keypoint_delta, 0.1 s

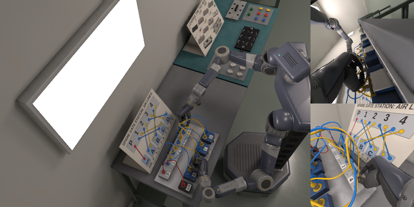R 24 1556 859, 8 82 -56, -99 0 -14, 0, tips 15 36 124, 16 56 125, 7 45 63, -10 43 56, -22 42 51. L 53 1560 633, -71 22 67, -66 12 -74, 0, tips 15 -37 106, 19 -55 109, 7 -45 62, -10 -43 56, -22 -42 51. Base. Camera 1633, -9 83 55, 99 11 0

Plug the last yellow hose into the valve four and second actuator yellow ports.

R500498500499500499499500499t500506498i501494498m500500501r500500500l500500500 L499500499501499500501499500t505486492i502515491m500500500r500500500l500500500
